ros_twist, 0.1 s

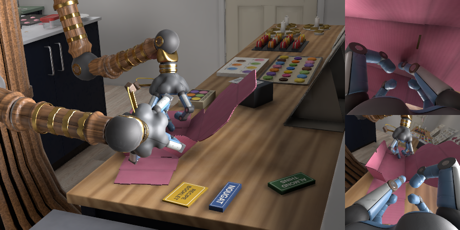R 688 -217 925, -18 93 -33, 89 1 -45, 14, tips 0 0 179, 34 0 132, 0 34 133, -34 0 132. L 611 55 816, 11 -26 -96, -90 39 -21, 11, tips 0 -4 175, 35 0 132, 0 -35 132, -34 0 132. Base. Camera 1238 -1339 1411, -38 86 -34, 92 39 -5

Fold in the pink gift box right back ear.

right_twist: {linear: {x: -0.002, y: 0.002, z: 0.003}, angular: {x: 0.00, y: 0.00, z: 0.00}}
right_gripper: {position: 0.010}
right_thumb: {thumb_x: 0.000, thumb_y: 0.050, thumb_z: -0.030}
right_index: {index_x: -0.030, index_y: 0.005, index_z: 0.111}
right_middle: {middle_x: 0.000, middle_y: -0.030, middle_z: 0.115}
right_ring: {ring_x: 0.025, ring_y: 0.000, ring_z: 0.116}
left_twist: {linear: {x: 0.000, y: 0.000, z: 0.000}, angular: {x: 0.00, y: 0.00, z: 0.00}}
left_gripper: {position: 0.036}
left_thumb: {thumb_x: 0.000, thumb_y: -0.014, thumb_z: 0.001}
left_index: {index_x: 0.000, index_y: 0.000, index_z: 0.000}
left_middle: {middle_x: 0.000, middle_y: 0.000, middle_z: 0.000}
left_ring: {ring_x: 0.000, ring_y: 0.000, ring_z: 0.000}
cmd_vel: {linear: {x: 0.000, y: 0.000}, angular: {z: 0.00}}
